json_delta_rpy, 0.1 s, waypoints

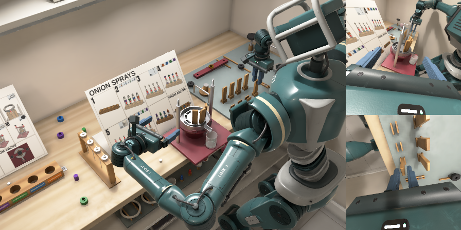R 372 -202 95, 0 0 -100, 100 0 0, 20. L 327 362 203, 25 -95 -21, -97 -25 0, 109. Base. Camera -398 887 1057, 58 -46 -67, -64 -77 -3

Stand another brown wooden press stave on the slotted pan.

{"right": {"position": {"x": 0.0, "y": 0.4, "z": 0.5}, "rotation": {"roll": -0.1, "pitch": 0.0, "yaw": 0.0}, "grip": 0.13}, "left": {"position": {"x": 0.3, "y": -0.1, "z": 0.3}}, "base": {"forward": 0.4, "left": -0.6, "turn_left": 0.0}}
